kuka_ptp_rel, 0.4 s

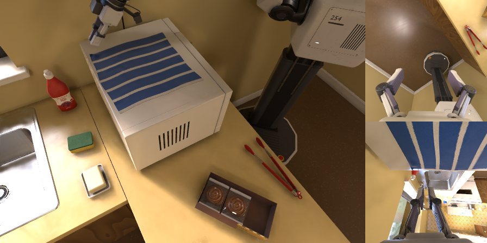R joints 157 55 56 -71 -58 -153, 519 -832 387, 30 -50 -81, 75 64 -13, 10. L joints 155 0 86 0 -69 0, 564 249 400, 0 0 -100, 0 -100 0, 96. Torso joints 774. Camera 1034 -419 844, -54 -12 -84, -27 96 4

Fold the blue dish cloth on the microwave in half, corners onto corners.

R: PTP_REL {A1 -0.35, A2 6.88, A3 -4.18, A4 1.39, A5 3.78, A6 -1.91}
R: GRIP(36.0)
L: PTP_REL {A1 -0.16, A2 0.30, A3 -0.11, A4 -0.19, A5 0.02, A6 -0.07}
